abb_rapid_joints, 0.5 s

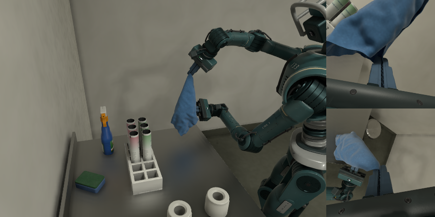R joints 110 -22 -86 53 70 -99 -12, 515 156 343, 57 -17 -80, 81 -7 59, 2. L joints 29 -4 -52 71 -82 -98 123, 542 114 133, 66 73 20, 51 -62 59, 2. Torso joints 487. Camera 131 1067 668, 45 -77 -46, -86 -50 0
T_ROB_R: MoveAbsJ [110.4,-22.4,-85.8,52.8,70.2,-98.9,-11.7], vmax, fine, tool0;
T_ROB_R: g_MoveTo 1.8;
T_ROB_L: MoveAbsJ [28.7,-4.2,-52.3,70.9,-82.3,-97.6,123.4], vmax, fine, tool0;
T_ROB_L: g_MoveTo 1.9;
Set_torso [486.8];

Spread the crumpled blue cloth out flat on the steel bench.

T_ROB_R: MoveAbsJ [107.5,-18.4,-79.8,58.9,72.4,-100.0,6.8], vmax, fine, tool0;
T_ROB_R: g_MoveTo 0.0;
T_ROB_L: MoveAbsJ [29.6,-6.2,-49.5,73.1,-78.9,-98.4,112.8], vmax, fine, tool0;
T_ROB_L: g_MoveTo 0.0;
